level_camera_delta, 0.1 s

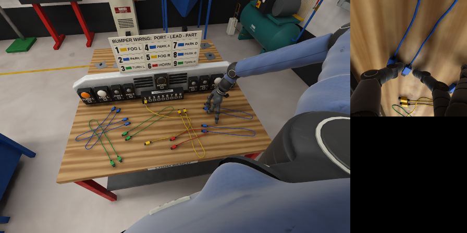R 243 868 733, -24 97 6, 14 10 -99, 75, tips 0 -24 177, 15 126 155, -15 21 178. Base. Head -30 53. Camera 1749, 0 80 60, 100 0 0

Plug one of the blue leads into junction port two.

R500501500500500500490t500508500i500500500m500492501 B500500500
